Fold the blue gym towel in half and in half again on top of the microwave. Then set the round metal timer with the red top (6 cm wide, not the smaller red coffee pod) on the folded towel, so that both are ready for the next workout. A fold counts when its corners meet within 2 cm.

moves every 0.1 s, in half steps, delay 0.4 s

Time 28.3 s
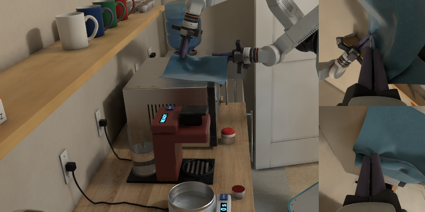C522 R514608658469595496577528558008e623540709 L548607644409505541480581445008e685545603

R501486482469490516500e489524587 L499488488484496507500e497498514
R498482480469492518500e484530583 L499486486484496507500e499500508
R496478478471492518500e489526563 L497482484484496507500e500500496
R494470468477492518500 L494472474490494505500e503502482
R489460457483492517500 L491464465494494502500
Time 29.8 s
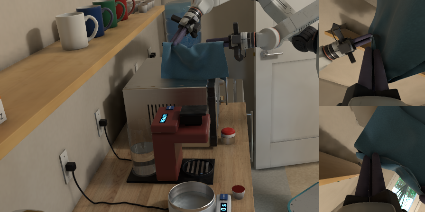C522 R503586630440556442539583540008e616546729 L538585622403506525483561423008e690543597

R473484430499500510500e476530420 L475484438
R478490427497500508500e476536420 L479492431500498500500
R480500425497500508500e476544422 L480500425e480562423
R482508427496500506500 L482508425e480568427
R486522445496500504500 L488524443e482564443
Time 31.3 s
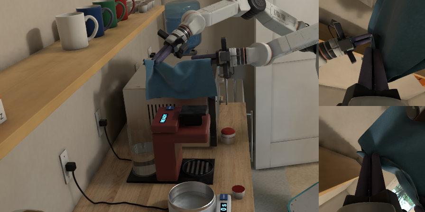C522 R485593592433545441524588540008e604562694 L521593586402505518489561422008e680566573

hold
L506498504
hold
L506498502
hold
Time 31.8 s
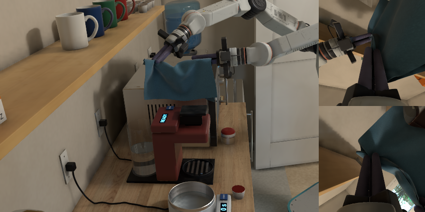C522 R485594592433545441524588540008e604563694 L521593586402505518489561422008e680566573

hold
hold
hold
hold
hold
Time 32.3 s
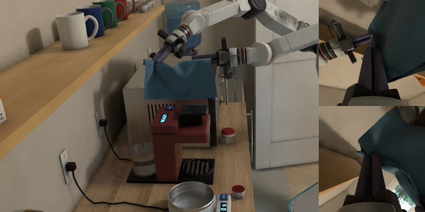C522 R485593592433545441524588540008e604563694 L521593586402505518489561422008e680566573

hold
R508504527504502498500 L508504529502500500500
R510510553508502495500 L512510555504500500500
R511508563508502495500 L513510563504498500500
R510508559508502495500 L512506559506498500500
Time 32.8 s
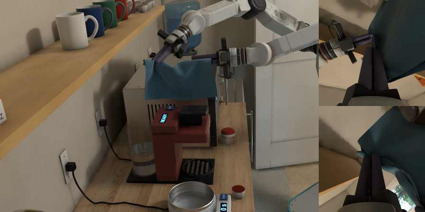C522 R485594592433545441524588540008e604563694 L521593586402505518489561422008e680566573

R512508557510500495500 L512510557508500497500
R512510559510500493500 L512512559510500497500
R513512561507500491500 L513512561512498499500
R513516565507500489500 L515514565512498499500
R513518565509500489500 L515518565510500497500
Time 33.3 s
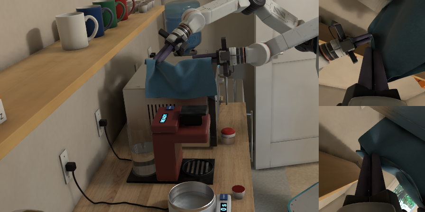C522 R487596606434551445528585545008e606557705 L523596600402505518490565425008e679559585

R513522561509500489500e498500524 L515522561510500497500
R512524553509500489500 L514522553510500499500
R512524549511500491500 L514522547510500499500e485510519
R512526553511502491500 L514524553510500497500e486516503
R512526559513504491500 L514522559510500497500e486520495
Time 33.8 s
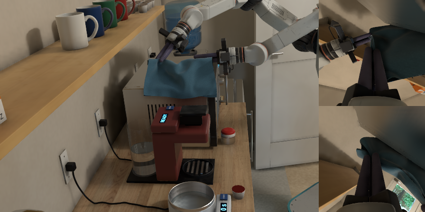C522 R489601624439561449535578552008e607554717 L525601618402506518492573432008e677555598

R513524563515504491500 L515522561510500495500e483520493
R513522563517504491500 L515522563510500495500e483522493
R513524563517502493500 L515520563510500495500e482522501
R513524561517502493500 L515522561510500495500e483522507
R510522557516504493500 L514520557508500495500e483522507
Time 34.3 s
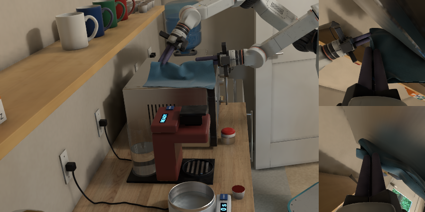C522 R491609640444571457542569559008e609553723 L528608633402506518494579439008e675556601

R510518553514504493500 L512518553506500498500e480526503
R510520553514504493500 L512518553506500498500e478530500
R510522555514502495500 L514518553506500498500e476534498
R507514536508502497500 L511510533504500498500e484524497
Le492514499
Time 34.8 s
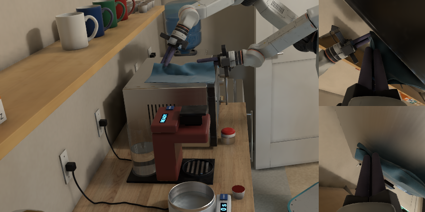C522 R493616657448580470549556567008e611551727 L531615650402509518498584446008e672561602

hold
hold
hold
hold
hold
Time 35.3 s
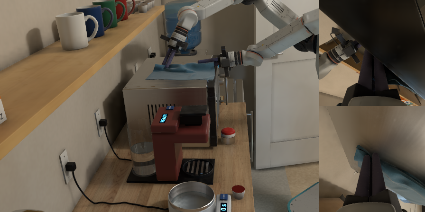C522 R494621666451584477552550570008e611551728 L533618659402511518500586449008e669564602

hold
hold
L504496498
hold
hold
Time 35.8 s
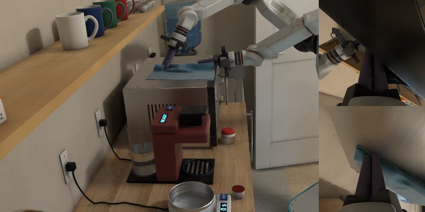C522 R494621666451584477552550570008e612551728 L533618659402511518500586449008e669564602

hold
L504494500500498500510
L504490500500498500522
L504486500
L504486500500500500529
L508486497
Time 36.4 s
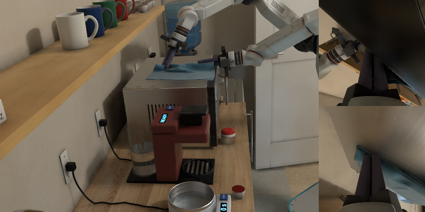C522 R494620666451584477552550570008e611551728 L533618659402511518500586449008e670564602

L514490495
L526492494
L538494493
L551494490
R506496502500500500512 L559496489
